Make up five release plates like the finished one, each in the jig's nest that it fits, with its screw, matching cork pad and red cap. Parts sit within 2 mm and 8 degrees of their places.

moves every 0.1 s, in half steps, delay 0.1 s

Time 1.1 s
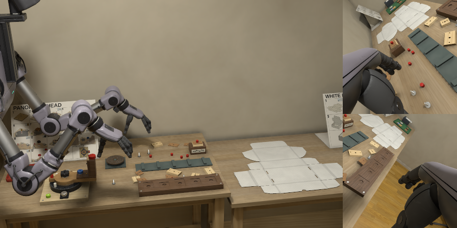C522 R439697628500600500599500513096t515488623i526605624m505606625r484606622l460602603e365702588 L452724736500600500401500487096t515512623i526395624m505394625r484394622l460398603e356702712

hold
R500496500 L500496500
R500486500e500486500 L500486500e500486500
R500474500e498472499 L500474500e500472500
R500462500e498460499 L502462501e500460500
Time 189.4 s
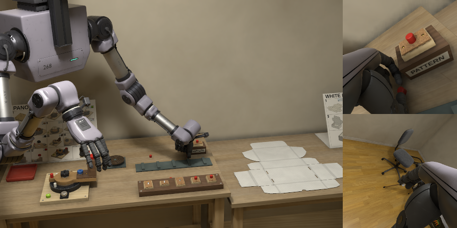C522 R435659547500600500575500434096t515488623i526605624m505606625r484606622l460602603e357664576 L513759733500600500530500405003t516467608i522440609m505456574r489460566l473462559e452667717

Lt500498500i500505500
Lt500501499i500501499
Lt501499498i500502498m500500499r500500499l500500499
L500500500t501496497i500504497m500500497r500500497l500500497
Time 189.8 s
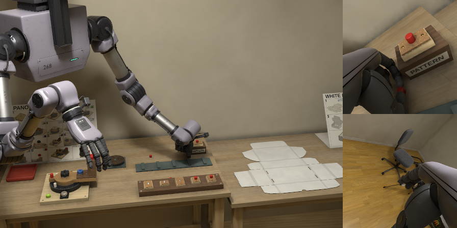C522 R435659547500600500575500434096t515488623i526605624m505606625r484606622l460602603e357664576 L513759733500600500530500405002t515467608i522443609m505456574r489460566l473462559e452667717

L500492500t501494497i500505497
L502480501t501494498i500506497m500500497r500500497l500500497
L501468503m500500497r500500497l500500498
L500458500t501496499i500504498m500500497l500500498
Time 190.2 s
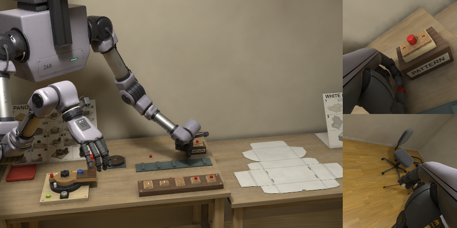C522 R435659547500600500575500434096t515488623i526605624m505606625r484606622l460602603e357664576 L513756733500600500530500405001t515466607i522444609m505456570r489460562l473462556e450667721

L496446488t501497499m500500497r500500497l500500498
L495442474t501496499m500500497l500499498
L493456454i500505498m500500497r500499497l500499498
L491478434t501495498i500506497m500500497l500499498
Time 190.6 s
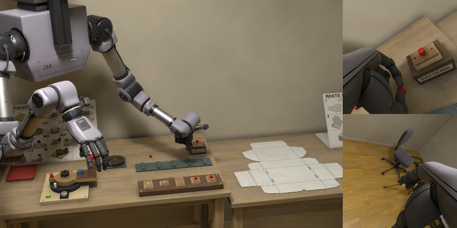C522 R435659547500600500575500434096t515488623i526605624m505606625r484606622l460602603e357664576 L513745730500600500530500405001t516466608i522444609m505456566r489460559l473462553e446667726

L488490416t501494498r500499498
L489496407m500499498r500499499l500499499
L488500401t501496499i500504498r500499499
L486502397t501498499i500503498m500499500r500499500
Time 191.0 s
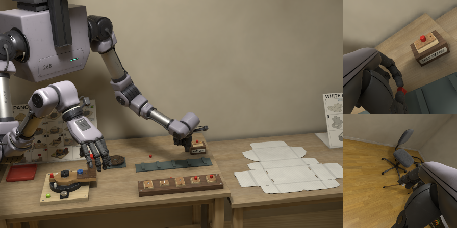C522 R435659547500600500575500434096t515488623i526605624m505606625r484606622l460602603e357664576 L510742712500600500530500405001t515466608i522444610m505456563r488458557l472461552e445670712

L486502400m500500502r500500501l500500501
L487502403r500500502l500500502
L488502401m500501502
L485502402
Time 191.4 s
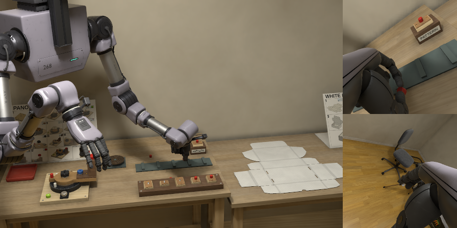C522 R435659547500600500575500434096t515488623i526605624m505606625r484606622l460602603e357664576 L507743691500600500530500405001t515466608i522444609m505455565r488458558l472461553e444671695

L482502402
L482502407
L485502421
L488502439
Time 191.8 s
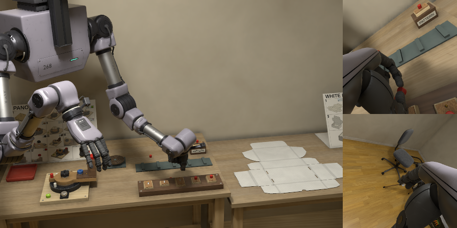C522 R435659547500600500575500434096t515488623i526605624m505606625r484606622l460602603e357664576 L504743670500600500530500405001t516466608i522444609m505456566r488458558l472460553e443669680

L492506463
L494510475
L498508487
hold
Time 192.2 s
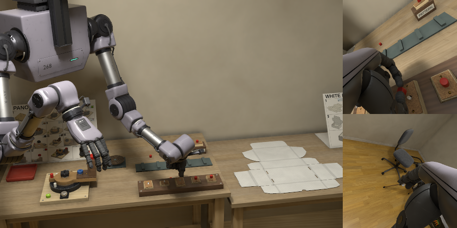C522 R435659547500600500575500434096t515488623i526605624m505606625r484606622l460602603e357664576 L502745663500600500530500405001t516466608i522444609m505456566r488458558l472460553e444667675

hold
hold
L502510501
L503520499
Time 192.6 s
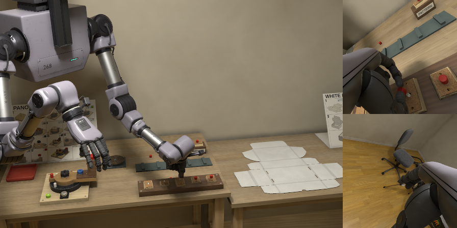C522 R435659547500600500575500434096t515488623i526605624m505606625r484606622l460602603e357664576 L502746663500600500530500405001t516466608i522444609m505456566r488458558l472460553e445667675

L503516499
L503508499
L499506502
L499506502
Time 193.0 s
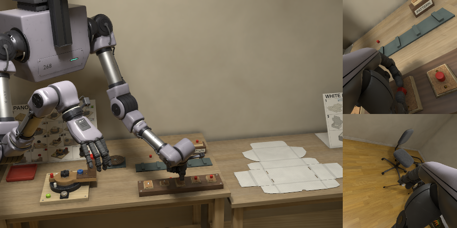C522 R435659547500600500575500434096t515488623i526605624m505606625r484606622l460602603e357664576 L503748662500600500530500405001t516466608i522444609m505456566r488458558l472460553e446666674

hold
Lt500498500m500500501r500501501
Lt500497500i500504498
Lm500500499r500500499l500500499
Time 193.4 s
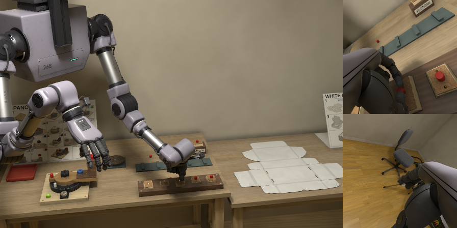C522 R435659547500600500575500434096t515488623i526605624m505606625r484606622l460602603e357664576 L503749663500600500530500405001t515466608i522444609m505456567r488459559l472460553e446666674

Lt501496499m500499498r500499498
Lt501498499i500502499
L501502498m500500501r500500501
L501504498l500500501
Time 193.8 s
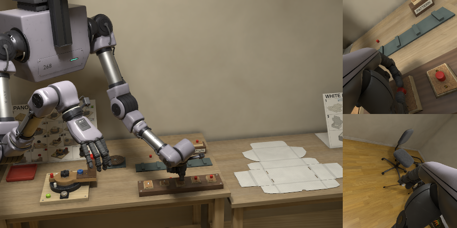C522 R435659547500600500575500434096t515488623i526605624m505606625r484606622l460602603e357664576 L503749663500600500530500405002t515466608i522444609m505455565r488458558l472461552e446666673

L500506500t501497499i500503498
L500508500
L500506500
Lt500497499i500504498
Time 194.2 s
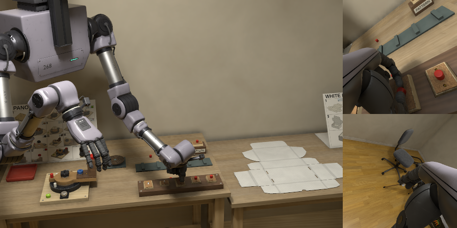C522 R435659547500600500575500434096t515488623i526605624m505606625r484606622l460602603e357664576 L503750662500600500530500405001t516466608i522444609m505456566r488458559l472460553e447666673

Lt500496499
L499498502i500505498m500500499r500500499l500500499
L500496500t501495499i500506498m500500498r500500498
L500494500i500505498m500499497r500499498l500500498
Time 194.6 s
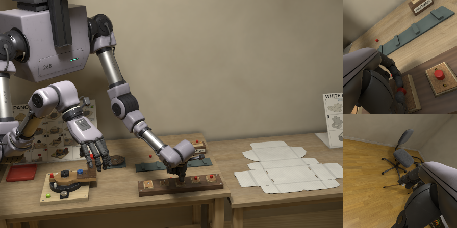C522 R435659547500600500575500434096t515488623i526605624m505606625r484606622l460602603e357664576 L503750663500600500530500405001t515466608i522444610m505456565r488458558l472460553e447666673

Lt501497499i500503498m500500499r500500499l500500499
L500498500m500500501r500500501l500500501
Lm500501502r500501502
Lm500500502
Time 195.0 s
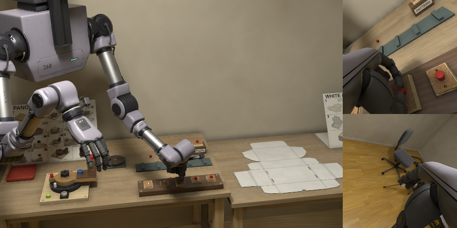C522 R435659547500600500575500434096t515488623i526605624m505606625r484606622l460602603e357664576 L503749662500600500530500405001t515466609i522444610m505456565r488458558l472461553e447666673

hold
hold
L500504500
Lt501499500i500502499
L500502500t500500501i500501500
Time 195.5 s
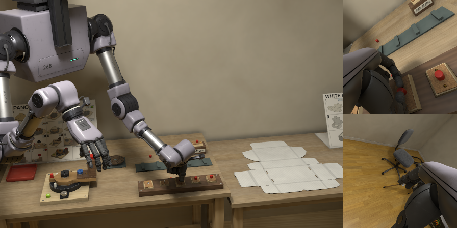C522 R435659547500600500575500434096t515488623i526605624m505606625r484606622l460602603e357664576 L503750663500600500530500405001t515466609i522444610m505456566r488458559l472460553e447666673

Lt500501500i500499500
hold
Lt500501500i500498500
Lt500502500i500498500
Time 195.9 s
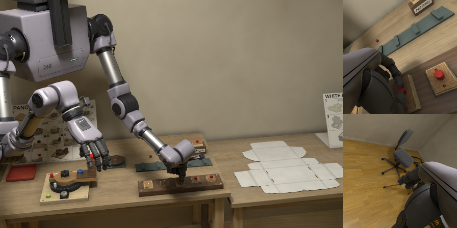C522 R435659547500600500575500434096t515488623i526605624m505606625r484606622l460602603e357664576 L503750662500600500530500405003t515467609i522443610m505456566r488458559l472460553e447666673

Lt500505500i501494500m500501502r500501502l500501502
Lt500503500m500501505r500501505l500501504
Lm500500506r500501505l500501504
Lm500500505r500500504l500501504
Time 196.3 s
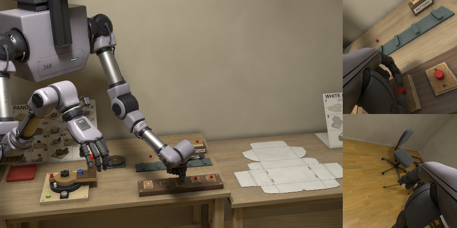C522 R435659547500600500575500434096t515488623i526605624m505606625r484606622l460602603e357664576 L503750663500600500530500405009t515471609i522437610m505457571r489460563l473462557e447666673

L500496500r500500503
L500486500
L500480500t500501500i500499500m500500501
L500482500
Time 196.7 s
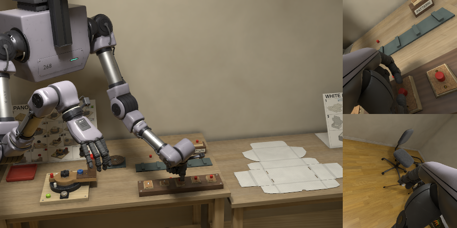C522 R435659547500600500575500434096t515488623i526605624m505606625r484606622l460602603e357664576 L503747662500600500530500405009t515471609i522437610m505457574r489460566l473462559e446666674

L498490508500504500500
L494494517500512500500
L485498533502518501500
L475500548502522501500
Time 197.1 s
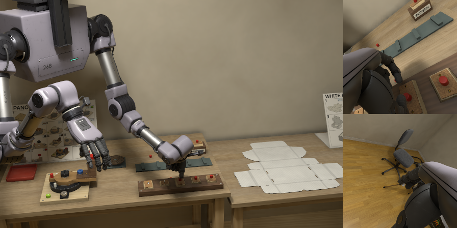C522 R435659547500600500575500434096t515488623i526605624m505606625r484606622l460602603e357664576 L501745666500600500523500403010t515471609i522436610m505457574r489460566l473462559e441669678

L468502567501526498500
L460504581500526500500
L456502588500526500500
L456500588500526500500
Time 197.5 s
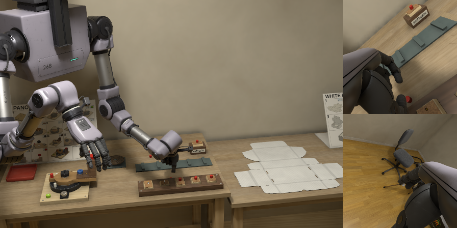C522 R435659547500600500575500434096t515488623i526605624m505606625r484606622l460602603e357664576 L493746682500600500504500400010t515471609i522436610m505457574r489460566l473462559e426674694

L456500588500526500500
L458500587500524500500
L459500585501524498500
L457498586501526498500
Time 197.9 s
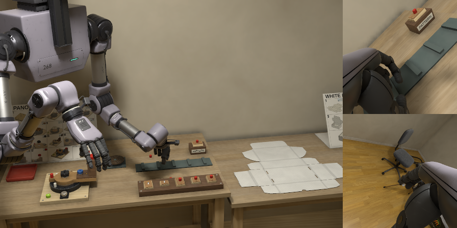C522 R435659547500600500575500434096t515488623i526605624m505606625r484606622l460602603e357664575 L484745701500600500486500401010t515471609i522436610m505457574r489460566l473462559e412673713

L454498587500526500500
L457500586500524500500
L459504585500524500500
L460510584500526500500
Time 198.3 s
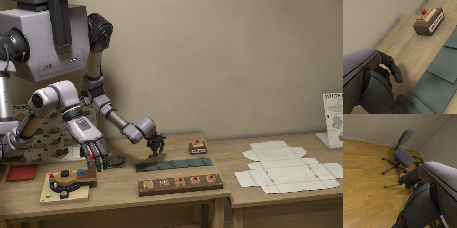C522 R435659547500600500575500434096t515488623i526605624m505606625r484606622l460602603e357664576 L475746719500600500467500406010t515471609i522436610m505457574r489460566l473462559e401666733

L464516574500526500500
L469522563500524500500
L476526546500522500500
L484522530500518500500
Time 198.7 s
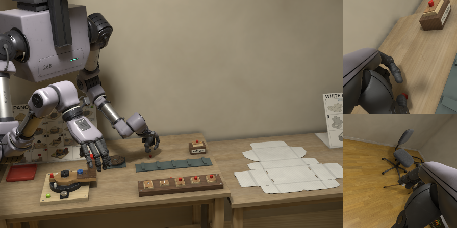C522 R435659547500600500575500434096t515488623i526605624m505606625r484606622l460602603e357664576 L468750733500600500451500413010t515471609i522436610m505457574r489460566l473462559e396658744

L490514517498512499500
hold
hold
hold
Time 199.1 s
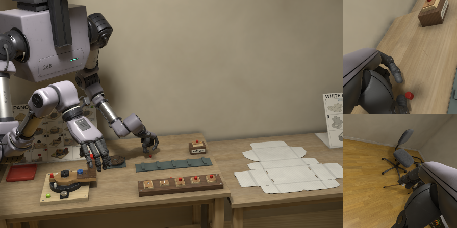C522 R435659547500600500575500434096t515488623i526605624m505606625r484606622l460602603e357664576 L467752735500600499446500416010t515471609i522436610m505457574r489460566l473462559e395657746

L502512501
L502526501
L501528498
L501522498t501497500i500502500
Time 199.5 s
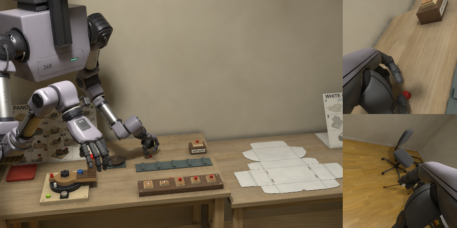C522 R435659547500600500575500434096t515488623i526605624m505606625r484606622l460602603e357664576 L467756735500600500446500416010t515471609i522436610m505457574r489460566l473462559e396659744

L498518499t501494500i500505500
L498514499i499505500
Li500505500
Lt500498500i500505500
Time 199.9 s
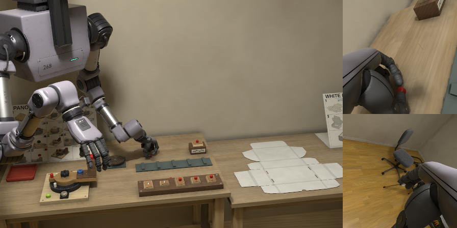C522 R435659547500600500575500434096t515488623i526605624m505606625r484606622l460602603e357664576 L467759735500600500446500416002t516466609i522441610m505457574r489460566l473462559e397660743

Li500505500
L499500502t500501499i500502499
Lt500498497i500503497m500500498r500500498l500500499
L500500500t501495497i500504496m500500497r500500497l500500497
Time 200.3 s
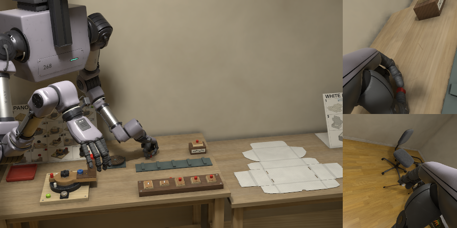C522 R435659547500600500575500434096t515488623i526605624m505606625r484606622l460602603e357664576 L467758735500600500446500416001t516467608i522444610m505456574r489460565l473462559e397660743

L500492500m500500497r500500497
L501484498500502500500i500504499m500500497r500500497l500500498
L505470489502516501500m500500497r500500497l500500498
L509458470500530500500i500505498m500500497r500500497l500500498
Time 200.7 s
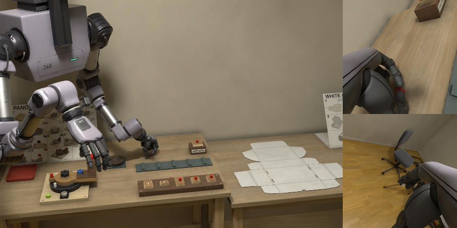C522 R435659547500600500575500434096t515488623i526605624m505606625r484606622l460602603e357664576 L468755734500600500443500418000t516466608i522444610m505456569r489460561l473462556e395658744

L514446450500542500500t501495498m500500497r500500497l500500498
L520444430500548500500t501494498i500506497m500500497r500499497l500499498
L524456414500552500500t501493498m500500497l500499498
L526472404498552499500i499507496m500500497r500499498l500499498
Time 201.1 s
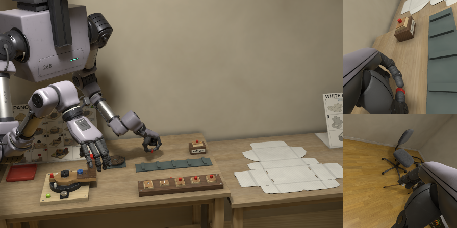C522 R435659547500600500575500434096t515488623i526605624m505606625r484606622l460602603e357664576 L472744720500600500419500442000t515465608i522444610m505456566r488459558l473461553e391657744

L526486401498550499500r500499498
L526496396500552500500t502493497m500499498l500499499
L525502398500552500500r500499499
L525502398498552499500
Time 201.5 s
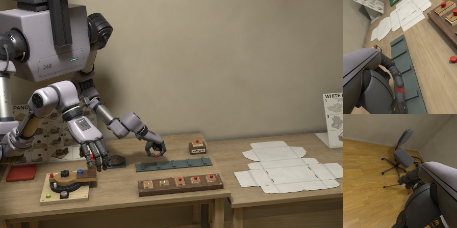C522 R435659547500600500575500434096t515488623i526605624m505606625r484606622l460602603e357664576 L477743698500600501403500477000t515465608i522444610m505455563r488458556l472460551e390662733

L527502399497552501500
L527502399497552501500
L527500399498552499500
L526500401500552500500
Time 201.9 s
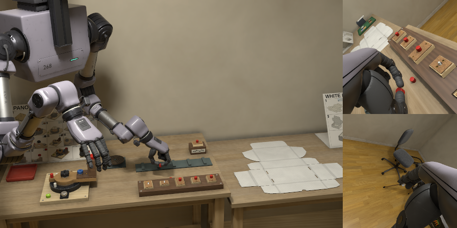C522 R435659547500600500575500434096t515488623i526605624m505606625r484606622l460602603e357664576 L483743677500600500401500515000t515465608i522444610m505455563r488457556l472460551e394668721

L522500415499550502500
L516500432497548501500
L510506457498540499500
L507510474500530500500
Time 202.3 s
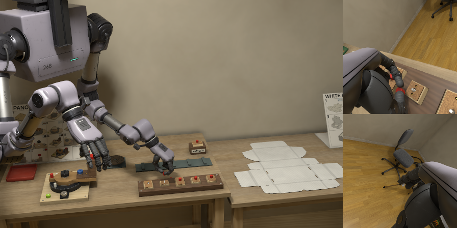C522 R435659547500600500575500434096t515488623i526605624m505606625r484606622l460602603e357664576 L486743662501600500412501547000t515465608i522444610m505455563r488457556l472460551e399671714

L505508489499518502500
L501504498499506502500
hold
hold
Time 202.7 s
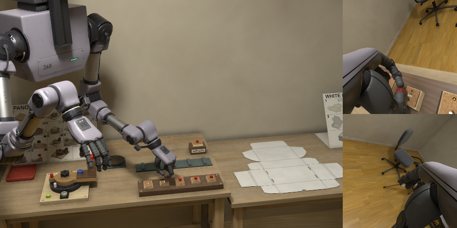C522 R435659547500600500575500434096t515488623i526605624m505606625r484606622l460602603e357664576 L487744660500600500416500554000t515465608i522444610m505455563r488457556l472460551e401671714

L495504497
L491508495
L493512496
L498514499
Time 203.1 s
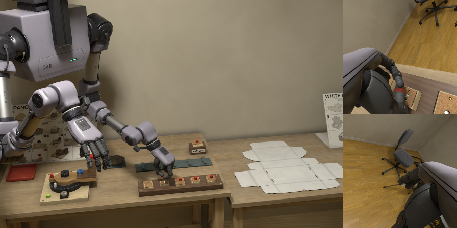C522 R435659547500600500575500434096t515488623i526605624m505606625r484606622l460602603e357664576 L486746660500600500416500554000t515465608i522444610m505455563r488457556l472460551e401671713

L502512501
L502510501i499508495l500499499
L500506500
L500506500
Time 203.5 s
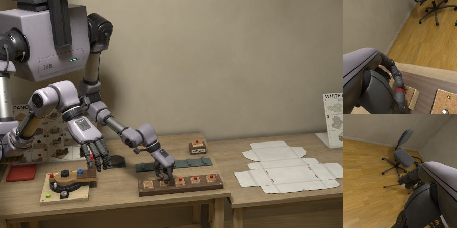C522 R435659547500600500575500434096t515488623i526605624m505606625r484606622l460602603e357664576 L486748660500600500416500554000t515465608i522444610m505455563r488457556l472460551e401672713

hold
hold
hold
hold
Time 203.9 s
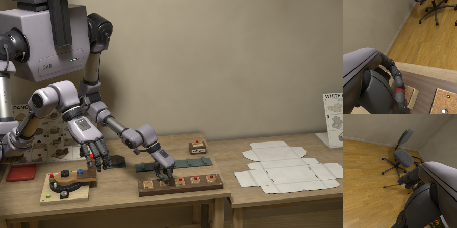C522 R435659547500600500575500434096t515488623i526605624m505606625r484606622l460602603e357664576 L486748660500600500416500554000t515465608i522444610m505455563r488457556l472459550e401672713

L500504500
L500506500
L500508500
L499508502
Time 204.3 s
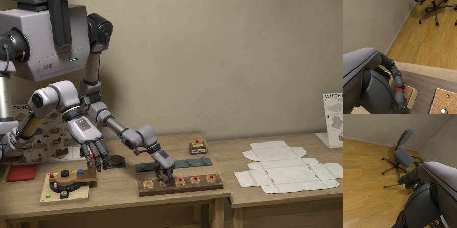C522 R435659547500600500575500434096t515488623i526605624m505606625r484606622l460602603e357664576 L486749660500600500416500554000t515465608i522444610m505455563r488457556l472459550e402672712

L497508501
L497506501t503493498
L497502501
L499498502
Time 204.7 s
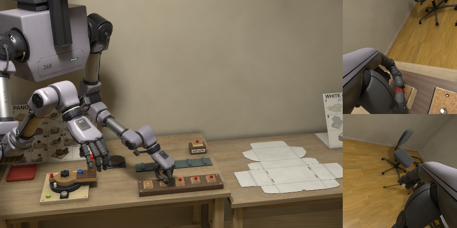C522 R435659547500600500575500434096t515488623i526605624m505606625r484606622l460602603e357664576 L486750660500600500416500554000t515465608i522445610m505455563r488457556l472459550e402672712

L500496500
L500496500
hold
hold
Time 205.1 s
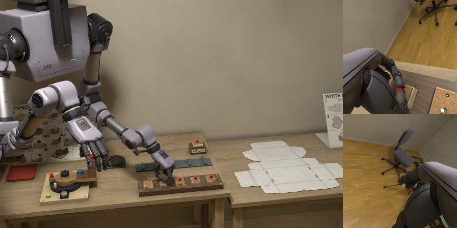C522 R435659547500600500575500434096t515488623i526605624m505606625r484606622l460602603e357664576 L486749660500600500416500554000t516466609i522445610m505455563r488457556l472459550e401672713

hold
L500498500
hold
L500498500
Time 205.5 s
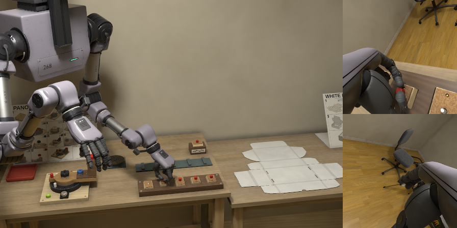C522 R435659547500600500575500434096t515488623i526605624m505606625r484606622l460602603e357664576 L486749660500600500416500554001t516466609i522445610m505455563r488457556l472459550e401672713

hold
hold
hold
L500502500
L500504500t502494497i500506496
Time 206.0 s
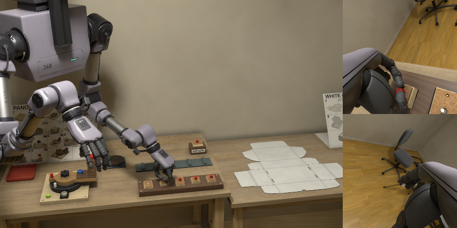C522 R435659547500600500575500434096t515488623i526605624m505606625r484606622l460602603e357664576 L486749660500600500416500554001t516466609i522445610m505455563r488457556l472459550e401672713

Lt501498499i500502499
Lt500501500i500499500
hold
Lt500502500i500499500
